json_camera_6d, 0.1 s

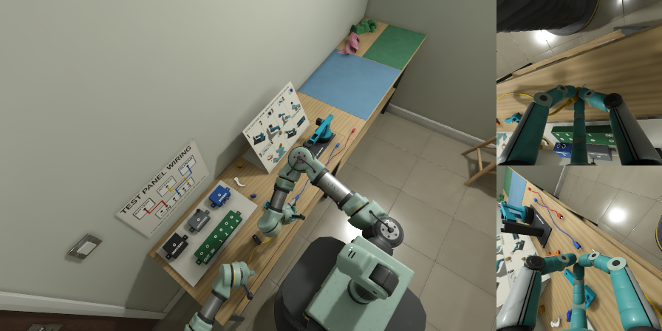R 206 192 1209, 53 -16 84, -35 85 38, 3, tips 0 -13 142, 7 3 141, -7 3 141. L -18 457 1115, 20 33 92, -45 87 -21, 8, tips 0 8 147, 12 -7 148, -12 -7 148. Base. Camera 2069, -10 -52 -85
{"right": {"position": [0.206, 0.192, 1.209], "rotation": [0.773, 0.498, -0.393, -0.354, 0.853, 0.384], "gripper": 0.003, "thumb": [0.000, -0.013, 0.142], "index": [0.007, 0.003, 0.141], "middle": [-0.007, 0.003, 0.141]}, "left": {"position": [-0.018, 0.457, 1.115], "rotation": [0.869, 0.377, -0.319, -0.453, 0.866, -0.211], "gripper": 0.008, "thumb": [0.000, 0.008, 0.147], "index": [0.012, -0.007, 0.148], "middle": [-0.012, -0.007, 0.148]}, "base": [0.000, 0.000, 0.000]}

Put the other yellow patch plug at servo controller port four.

{"right": {"position": [0.197, 0.215, 1.227], "rotation": [0.773, 0.495, -0.396, -0.304, 0.837, 0.454], "gripper": 0.025, "thumb": [0.000, -0.021, 0.147], "index": [0.018, 0.010, 0.146], "middle": [-0.018, 0.010, 0.146]}, "left": {"position": [-0.016, 0.455, 1.113], "rotation": [0.874, 0.367, -0.319, -0.408, 0.910, -0.071], "gripper": 0.000, "thumb": [0.000, 0.008, 0.147], "index": [0.008, -0.006, 0.146], "middle": [-0.008, -0.006, 0.147]}, "base": [0.000, 0.000, 0.000]}
